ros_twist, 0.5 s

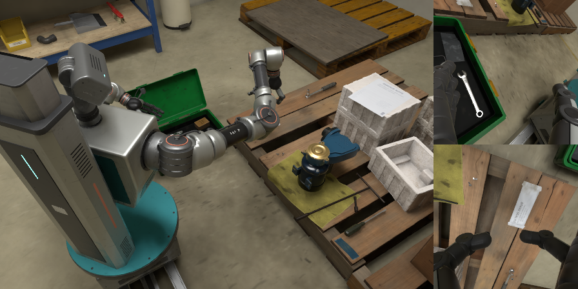R 720 -397 394, 0 -1 -100, 32 95 -1, 34, tips 0 -27 129, 23 101 131, 0 25 130, -23 102 129. L 487 98 339, -3 -86 -51, -87 -23 43, 126, tips 0 76 145, 23 -74 147, 0 -74 147, -23 -74 147. Base. Camera -502 -642 1399, 63 27 -72, 35 -93 -4

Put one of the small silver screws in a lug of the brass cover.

right_twist: {linear: {x: -0.096, y: -0.069, z: -0.004}, angular: {x: 0.00, y: 0.00, z: 0.24}}
right_gripper: {position: 0.024}
right_thumb: {thumb_x: 0.000, thumb_y: 0.010, thumb_z: 0.000}
right_index: {index_x: 0.000, index_y: 0.000, index_z: 0.000}
right_middle: {middle_x: 0.000, middle_y: -0.010, middle_z: 0.000}
right_ring: {ring_x: 0.000, ring_y: 0.000, ring_z: 0.000}
left_twist: {linear: {x: 0.000, y: 0.000, z: 0.000}, angular: {x: 0.00, y: 0.00, z: 0.00}}
left_gripper: {position: 0.126}
left_thumb: {thumb_x: 0.000, thumb_y: 0.000, thumb_z: 0.000}
left_index: {index_x: 0.000, index_y: 0.000, index_z: 0.000}
left_middle: {middle_x: 0.000, middle_y: 0.000, middle_z: 0.000}
left_ring: {ring_x: 0.000, ring_y: 0.000, ring_z: 0.000}
cmd_vel: {linear: {x: 0.001, y: 0.001}, angular: {z: 0.000}}
